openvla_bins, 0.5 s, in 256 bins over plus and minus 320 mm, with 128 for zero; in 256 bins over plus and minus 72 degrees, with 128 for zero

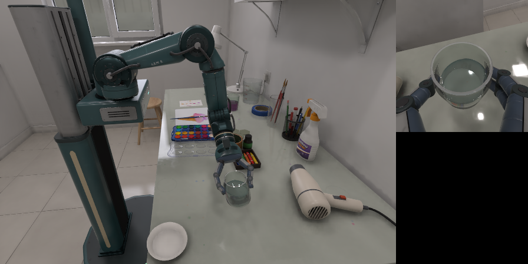R 105 148 556, 17 87 -46, -98 21 5, 60, tips 0 -37 122, 10 37 123, -10 37 123. Camera 495, -2 -87 -49

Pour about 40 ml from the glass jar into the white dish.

109 135 116 139 161 123 108 128 128 128 128 128 128 128 128 128
